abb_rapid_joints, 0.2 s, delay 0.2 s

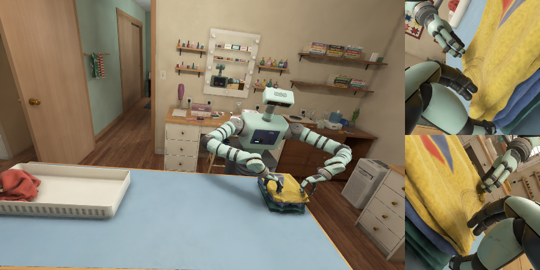R joints 78 64 -58 100 122 -55 -33, 562 -108 901, 24 16 -96, 4 98 18, 43, tips 12 12 104, 18 68 105, 3 66 105. L joints 80 62 -59 100 119 -55 -30, 562 89 901, 24 -16 -96, -4 98 -17, 43, tips 12 -12 105, 17 -69 105, 4 -67 105. Torso joints 159. Base. Camera 1270 -608 1514, -91 12 -41, 9 99 11
T_ROB_R: MoveAbsJ [78.0,64.2,-58.1,100.0,122.4,-55.4,-33.2], vmax, fine, tool0;
T_ROB_R: g_MoveTo 42.6;
T_ROB_R: Set_thumb [12.3,12.1,104.3];
T_ROB_R: Set_index [17.7,68.1,104.7];
T_ROB_R: Set_middle [3.4,66.5,105.3];
T_ROB_L: MoveAbsJ [79.6,61.7,-59.4,99.8,119.4,-54.6,-29.7], vmax, fine, tool0;
T_ROB_L: g_MoveTo 43.0;
T_ROB_L: Set_thumb [12.4,-12.1,104.7];
T_ROB_L: Set_index [17.3,-68.6,104.6];
T_ROB_L: Set_middle [3.7,-66.7,105.1];
Set_torso [158.8];
Set_base [0.0,0.0,0.0];

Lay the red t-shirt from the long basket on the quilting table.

T_ROB_R: MoveAbsJ [80.6,65.4,-57.3,99.6,126.5,-59.3,-31.7], vmax, fine, tool0;
T_ROB_R: g_MoveTo 44.4;
T_ROB_R: Set_thumb [12.4,10.7,104.2];
T_ROB_R: Set_index [17.7,68.1,105.3];
T_ROB_R: Set_middle [3.5,67.3,105.2];
T_ROB_L: MoveAbsJ [82.2,63.1,-58.7,99.6,124.0,-57.8,-28.9], vmax, fine, tool0;
T_ROB_L: g_MoveTo 44.3;
T_ROB_L: Set_thumb [12.5,-10.8,104.7];
T_ROB_L: Set_index [17.3,-68.0,105.1];
T_ROB_L: Set_middle [3.7,-67.6,105.1];
Set_base [0.0,0.1,0.0];
